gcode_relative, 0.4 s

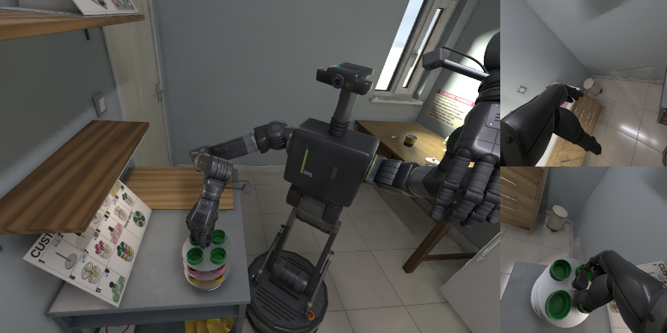R 488 -190 192, 0 -1 -100, 97 23 0, 21, tips 13 21 124, 18 71 126, 7 45 69, -10 41 63, -21 40 56. L 421 245 579, 0 0 -100, -100 0 0, 96, tips 15 12 123, 21 -106 124, 4 -106 125, -13 -107 122, -28 -104 102. Base. Camera 823 132 783, -72 -42 -56, -55 83 9

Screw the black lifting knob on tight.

T1 G91 G1 X0.0 Y0.0 Z0.0 A0.0 B0.0 C0.0 S3.7
T1 M100 (thumb) -5.5 12.6 0.5
T1 M100 (index) 5.8 -12.0 -0.7
